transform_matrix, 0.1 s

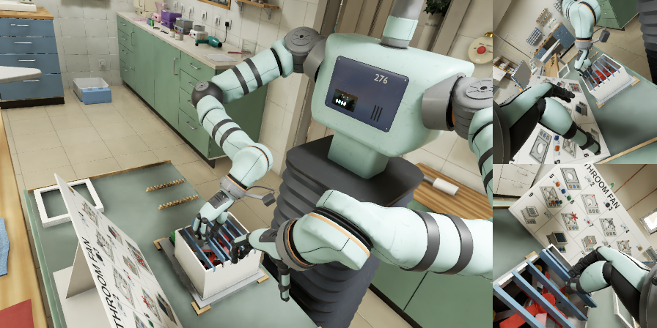R 449 -58 983, 7 -2 -100, 100 -5 7, 0, tips 12 34 104, 17 46 105, 3 46 105. L 506 152 1105, 0 0 -100, -9 100 0, 81, tips 13 10 103, 18 -89 104, 3 -90 105. Base. Camera 797 367 1512, -62 -60 -51, -75 65 14
right matrix: 0.056 0.996 0.069 0.449 0.998 -0.055 -0.016 -0.058 -0.012 0.070 -0.997 0.983; gripper: 0.000; thumb: 0.012 0.034 0.104; index: 0.017 0.046 0.105; middle: 0.003 0.046 0.105
left matrix: -0.996 -0.089 -0.005 0.506 -0.089 0.996 -0.005 0.152 0.005 -0.004 -1.000 1.105; gripper: 0.081; thumb: 0.013 0.010 0.103; index: 0.018 -0.089 0.104; middle: 0.003 -0.090 0.105
base: 0.000 0.000 0.000

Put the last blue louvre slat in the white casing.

right matrix: 0.056 0.996 0.069 0.449 0.998 -0.055 -0.015 -0.058 -0.012 0.070 -0.997 0.982; thumb: 0.013 0.044 0.100; index: 0.017 0.040 0.103; middle: 0.003 0.042 0.104
left matrix: -0.996 -0.089 -0.005 0.506 -0.089 0.996 -0.004 0.152 0.005 -0.003 -1.000 1.105
